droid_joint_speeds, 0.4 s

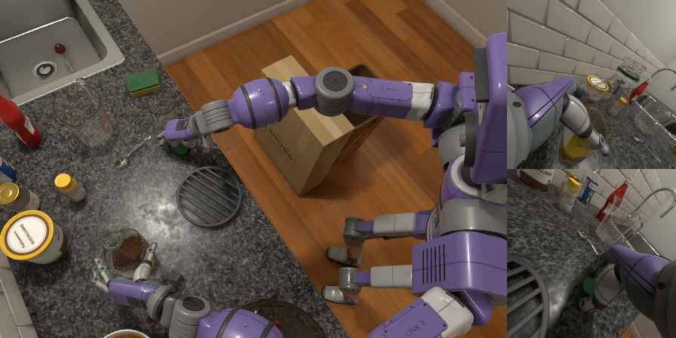R joints 110 7 -92 36 -116 50 -140, 755 -69 16, 5 0 -100, 100 0 5, 58, tips 15 10 124, 24 83 126, 6 84 125, -10 40 66. L joints -55 133 63 62 141 -11 32, 757 272 148, 44 -75 -50, -86 -50 0, 96, tips 15 12 123, 21 -106 124, 4 -106 125, -13 -107 122. Torso joints 424. Camera 505 378 947, 3 -42 -91, -98 -20 6

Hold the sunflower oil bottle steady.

[0.00, 0.00, 0.00, 0.00, 0.00, 0.00, 0.00, 0.51, 0.000, 0.011, 0.000, 0.000, -0.015, 0.001, 0.001, -0.016, 0.000, 0.000, 0.000, 0.000, 0.00, 0.00, 0.00, 0.00, 0.00, 0.00, 0.00, 0.05, 0.000, -0.016, 0.003, 0.000, 0.017, 0.002, 0.000, 0.017, 0.000, 0.000, 0.018, 0.000, 0.000]
